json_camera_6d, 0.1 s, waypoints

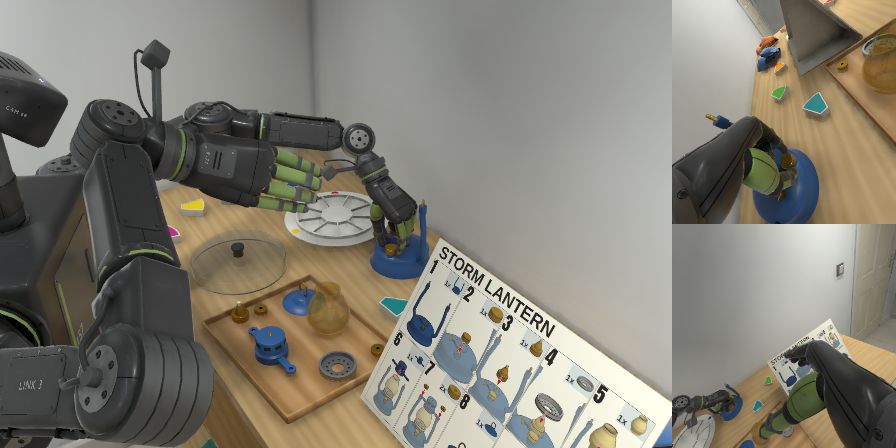R -81 -68 907, 30 11 95, 94 15 -32, 96, tips 15 -12 123, 21 106 124, 4 106 125, -13 107 122, -28 104 102. L 110 43 1451, 2 85 52, -71 -36 61, 14, tips 16 -27 124, 15 -68 126, 7 -44 73, -9 -40 65, -21 -40 59. Base. Camera 870, -2 -85 -53
{"right": {"position": [-0.081, -0.068, 0.907], "rotation": [0.179, -0.982, 0.056, 0.937, 0.152, -0.316], "gripper": 0.096, "thumb": [0.015, -0.012, 0.123], "index": [0.021, 0.106, 0.124], "middle": [0.004, 0.106, 0.125], "ring": [-0.013, 0.107, 0.122], "little": [-0.028, 0.104, 0.102]}, "left": {"position": [0.110, 0.043, 1.451], "rotation": [-0.707, 0.381, -0.595, -0.707, -0.360, 0.609], "gripper": 0.014, "thumb": [0.016, -0.027, 0.124], "index": [0.015, -0.068, 0.126], "middle": [0.007, -0.044, 0.073], "ring": [-0.009, -0.040, 0.065], "little": [-0.021, -0.040, 0.059]}, "base": [0.000, 0.000, 0.000]}

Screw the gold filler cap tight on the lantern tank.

{"right": {"position": [-0.081, -0.069, 0.907], "rotation": [0.178, -0.982, 0.055, 0.937, 0.152, -0.316], "gripper": 0.096, "thumb": [0.015, -0.012, 0.123], "index": [0.021, 0.106, 0.124], "middle": [0.004, 0.106, 0.125], "ring": [-0.013, 0.107, 0.122], "little": [-0.028, 0.104, 0.102]}, "left": {"position": [0.110, 0.043, 1.450], "rotation": [-0.707, 0.381, -0.595, -0.707, -0.360, 0.609], "gripper": 0.005, "thumb": [0.017, -0.035, 0.123], "index": [0.016, -0.060, 0.125], "middle": [0.007, -0.043, 0.072], "ring": [-0.009, -0.040, 0.065], "little": [-0.021, -0.040, 0.058]}, "base": [0.001, 0.000, 0.000]}
